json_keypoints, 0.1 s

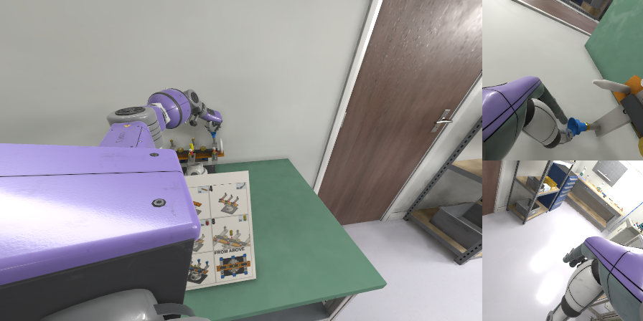R 380 -438 475, 0 0 -100, 98 -18 0, 96, tips 15 -12 123, 21 106 124, 4 106 125, -13 107 122. L 353 832 223, 7 55 -83, -100 9 -3, 3, tips 15 -34 124, 16 -59 126, 7 -44 74, -10 -40 66. Base. Head 63 32. Camera 127 80 516, 39 76 -52, 89 -45 0
{"right": {"points": [380.5, -437.8, 595.4, 323.2, -427.7, 475.5, 437.4, -448.2, 475.4], "thumb": [15.0, -12.0, 123.1], "index": [21.1, 105.7, 124.2], "middle": [4.0, 106.2, 125.3], "ring": [-12.5, 106.7, 121.6]}, "left": {"points": [344.2, 765.9, 322.3, 341.4, 833.4, 222.5, 363.9, 831.5, 223.1], "thumb": [14.8, -33.5, 124.4], "index": [15.7, -58.6, 125.9], "middle": [6.5, -43.7, 74.0], "ring": [-9.8, -40.0, 65.7]}, "base": [0.0, 0.0, 0.000], "head": [1.101, 0.550]}

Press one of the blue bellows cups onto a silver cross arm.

{"right": {"points": [380.4, -437.8, 595.4, 323.2, -427.7, 475.5, 437.4, -448.2, 475.4], "thumb": [14.9, -11.9, 123.1]}, "left": {"points": [344.2, 765.9, 319.3, 342.7, 833.3, 219.6, 362.6, 831.6, 220.1], "thumb": [15.9, -40.6, 122.3], "index": [17.7, -50.6, 122.9], "middle": [6.5, -43.7, 72.0], "ring": [-9.8, -40.1, 65.5]}, "base": [0.0, -0.1, 0.000], "head": [1.099, 0.550]}
